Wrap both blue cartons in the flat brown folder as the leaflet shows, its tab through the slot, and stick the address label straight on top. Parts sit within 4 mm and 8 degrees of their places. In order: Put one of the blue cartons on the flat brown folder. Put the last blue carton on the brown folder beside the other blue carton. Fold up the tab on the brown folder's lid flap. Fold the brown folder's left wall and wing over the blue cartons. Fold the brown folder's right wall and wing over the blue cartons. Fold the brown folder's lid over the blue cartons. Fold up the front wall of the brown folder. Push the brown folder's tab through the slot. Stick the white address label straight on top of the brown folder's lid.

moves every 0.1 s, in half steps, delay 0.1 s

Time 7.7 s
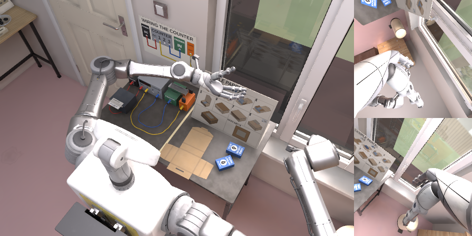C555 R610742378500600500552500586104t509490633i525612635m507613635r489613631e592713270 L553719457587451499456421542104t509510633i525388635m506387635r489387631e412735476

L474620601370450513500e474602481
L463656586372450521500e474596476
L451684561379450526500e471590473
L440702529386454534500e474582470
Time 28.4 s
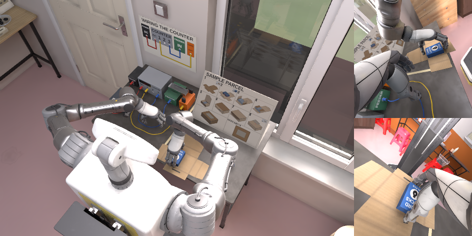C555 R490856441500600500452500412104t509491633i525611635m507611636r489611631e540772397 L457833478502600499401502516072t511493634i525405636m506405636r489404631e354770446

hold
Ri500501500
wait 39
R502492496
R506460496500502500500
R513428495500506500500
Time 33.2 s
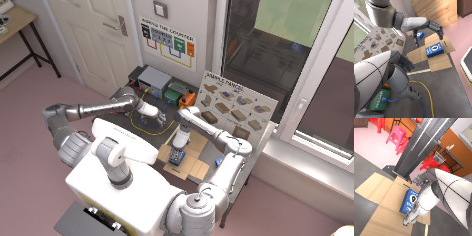C555 R501842439500600500440500420104t509490633i525612635m507613635r489613631e560765391 L457833478502600499401502516072t511493634i525405636m506405636r489404631e354770446

R594490481499532502500
R594490481499532502500
R594490481498532499500
R595492481498532499500e553488445
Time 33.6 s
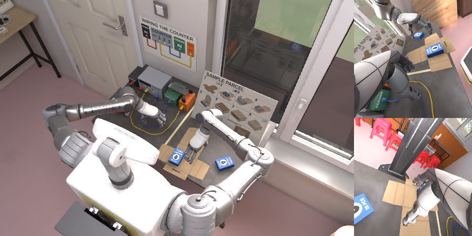C555 R522840435499600500422500437104t509490633i525612635m507613635r489613631e576764377 L457833478502600499401502516072t511493634i525405636m506405636r489404631e354770446

R595492481500532500500e550484446
R594492481500532500500e546484446
R593490482500532500500e540486448
R586492482500530500500e533488454
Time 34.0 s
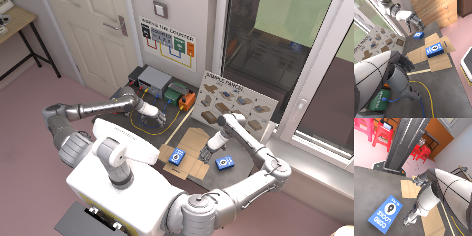C555 R543838431500600500409500458104t509490633i525612635m507613635r489613631e587760365 L457833478502600499401502516072t511493634i525405636m506405636r489404631e354769446

R553494487500518500500
hold
hold
R498498499
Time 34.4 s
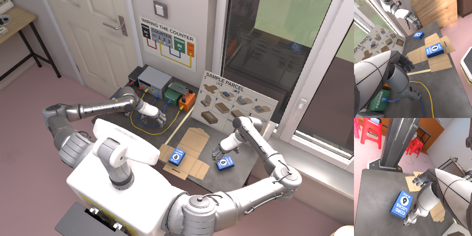C555 R552838429499600500405499469104t509490633i525612635m507613635r489613631e589759361 L457833478502600499401502516072t511493634i525405636m506405636r489404631e354769446

hold
hold
R499536497t500502501i500498501m500498500r500498500
R500572500
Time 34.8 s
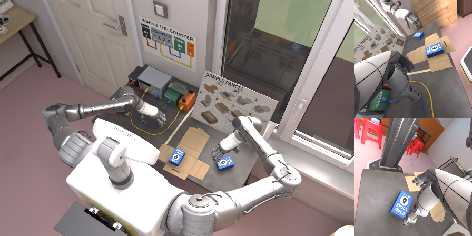C555 R552838430500600500405500469104t509490633i525612635m507613635r489613631e588760361 L457833478502600499401502516072t511493634i525405636m506405636r489404631e354769446

R500584500r500499500
R497576501
R498548499
R499514497
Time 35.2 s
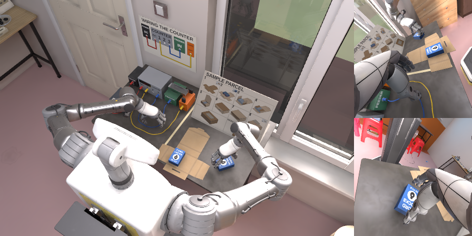C555 R552856430499600499405499468102t509492634i525610636m507611635r489611631e582769364 L457833478502600499401502516072t511493634i525405636m506405636r489404631e354769446

hold
hold
hold
hold
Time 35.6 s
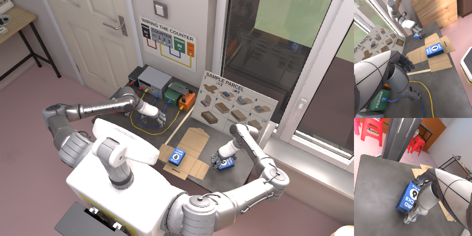C555 R552857430500600500405500468103t509492634i525610636m507611635r489611631e582769364 L457833478502600499401502516072t511493634i525405636m506405636r489404631e354769446

Rt501503500i500499500m500497500r500497500
Rt501507500i500495500m500493500r500493500
Rt502509500i500492500m500491500r500491500
Rt502510500i500491500m500490500r500490500
Rt501504500i500491500m500495500r500495500
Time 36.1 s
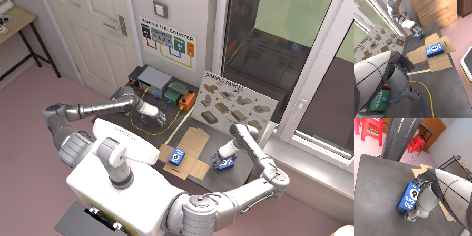C555 R552856430500600500405500468084t511501634i525602636m507602635r489602631e582769364 L457833478502600499401502516072t511493634i525405636m506405636r489404631e354769446

Rt500501500i500500499m500501500r500495500
Rt500510501i499499500m500499500r500499500
Rt501520501i499495501m500496500r500498500
Rt501525500i499489502m500493500r500497500
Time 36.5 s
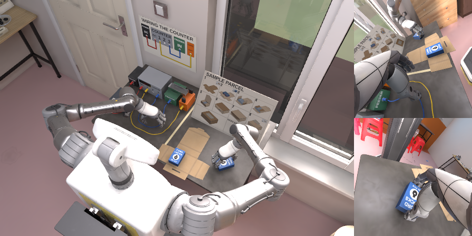C555 R552857430500600500405500468082t511503634i525601635m507601635r489601631e582769364 L457833478502600499401502516072t511493634i525405636m506405636r489404631e354769446

Rt501522499i500488501r500495500
R499478497t500521499m500492500
R495440497500498500500t500521499e521466499
R474430499500488500500t500522499r500495500e515462510
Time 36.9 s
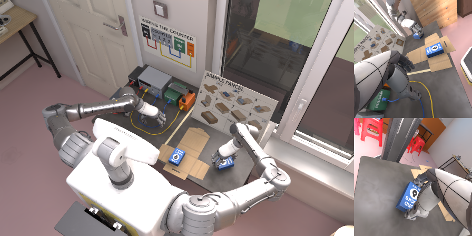C555 R551851430500600500405500468080t511504634i525600636m507600636r489600631e585766363 L457833478502600499401502516072t511493634i525405636m506405636r489404631e354769446

R442450501500474500500t500522499m500494499e492480530
R419476503500466500500t500522499e471498546 L499498497
R412492504500464500500t500522499e461506554
R412498504499462502500t500522499
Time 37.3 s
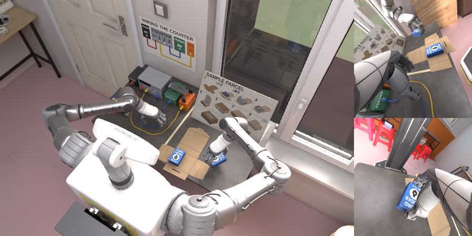C555 R536844431500600500415500447080t511504634i525600636m507600635r489600631e581764371 L457833478502600499401502516072t511493634i525405636m506405636r489404631e354769446

R412498502499462502500t500522499r500495501
R414498503500464500500t500522499
R412500502500462500500t500522499
R412500502500462500500t500522499r500496500
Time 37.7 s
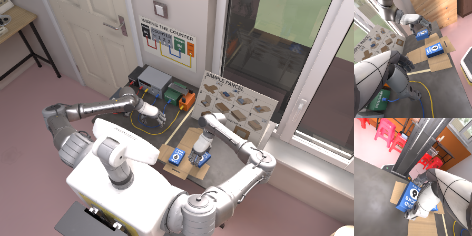C555 R516845432500600500434500425080t511504634i525600636m507600635r489600632e569766382 L457833478502600499401502516072t511493634i525405636m506405636r489404631e354769446

R412498502500462500500t500522499
R433498501500472500500t500522499m499494500e446498543
R470498499502488501500t500522499
Rt500522499r500495500
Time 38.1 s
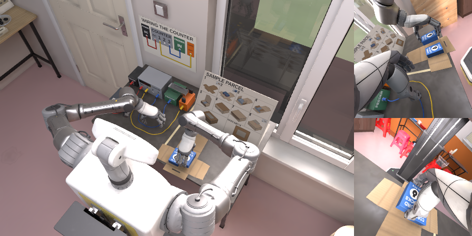C555 R502845433500600500451500413080t511504634i525600636m506600635r489600631e559766391 L457833478502600499401502516072t511493634i525405636m506405636r489404631e354770446

Rt499522499
R502498496500500500500t499522499
Rt499522499
Rt499522499
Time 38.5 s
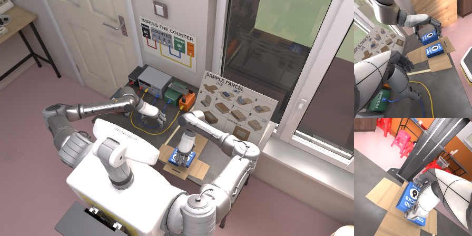C555 R503845433500600500451500413080t511504634i525600636m506600635r489600631e559766391 L457833478502600499401502516072t511493634i525405636m506405636r489404631e354770446

R501516498t499522499
R503546499500498500500t499522499
R502556496t499522499
R501542498502498501500t499522499
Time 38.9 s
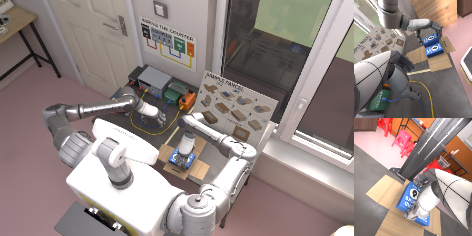C555 R503853433500600500452499412080t511504634i525600636m506600635r489600631e555771390 L457833478502600499401502516072t511493634i525405636m506405636r489404631e354770446

R501522498t499522499
Rt499522499m500494500
Rt499522499
Rt499522499
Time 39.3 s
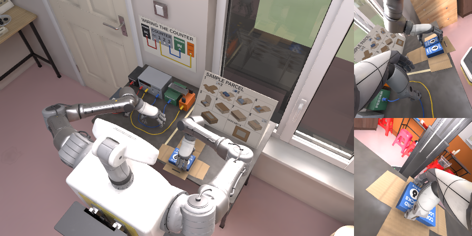C555 R503856433499600500452500412080t511504634i525600636m507600635r489600631e554772390 L457833478502600499401502516072t511493634i525405636m506405636r489404631e354770446

Rt498522499
Rt498522499
Rt498522499
Rt499511500i500495500m500497500r500497500
Rt500501500i500500501m500499500r500500501
Rt500499500i500501500m500501500r500501500
Rr500501500
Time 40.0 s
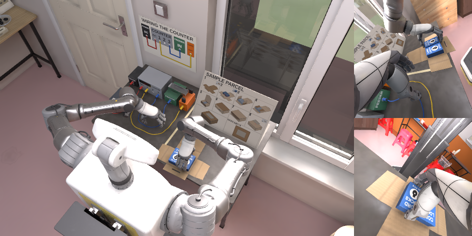C555 R503856433499600500452500412083t511502634i525601636m507601635r489601632e554772390 L457833478502600499401502516072t511493634i525405636m506405636r489404631e354770446

Rt500500501i500501500m500501500
Rt500500501i500501500m500502500r500501500
Rt499496500i500505500m500505500r500505500
Rt499492499i500507500m500507500r500508500
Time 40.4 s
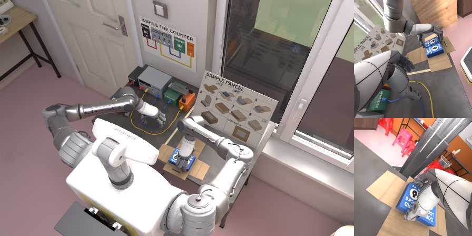C555 R503856433499600500452500412087t510500634i525603636m507604635r489603631e554772390 L457833478502600499401502516072t511493634i525405636m506405636r489404631e354770446

Rt499493499m500505500
Ri500501500r500503500
Rt500499500
hold
R501478498500502500500
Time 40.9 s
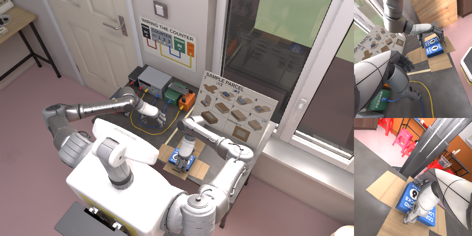C555 R503856433499600500452500412099t509493634i525608636m507609635r489609631e554772390 L457833478502600499401502516072t511493634i525405636m506405636r489404631e354770446

R502442501502508501500
R505430504504516502500
R506450510503526504500e530476492
R506470514503532504500
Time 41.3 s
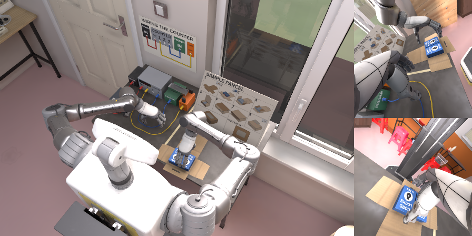C555 R503844435499600502442501419099t509493634i525608636m507609635r489609631e562767388 L457833478502600499401502516072t511493634i525405636m506405636r489404631e354770446

R507480517503534504500
R506484514505534504500
R506488514505534504500
R506490514505534504500
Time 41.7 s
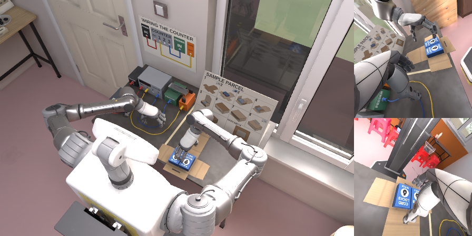C555 R505841439497600505423501437099t509493634i525608636m507609635r489609631e567767384 L457833478502600499401502516072t511493634i525405636m506405636r489404631e354769446

R508490515505534503500
R508490515505534503500
R506490514505534504500
R506490516505534504500
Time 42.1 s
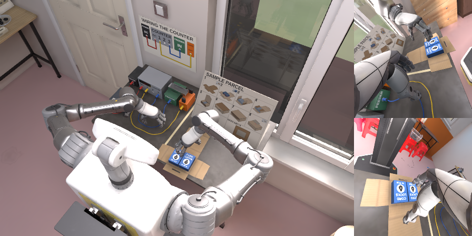C555 R506839443497600509409501459099t509493634i525608636m507609635r489609631e571768379 L457833478502600499401502516072t511493634i525405636m506405636r489404631e354769446

R506492514505532503500
R506492514505532503500e516502481
R506490514505534503500
R506490514505534504500
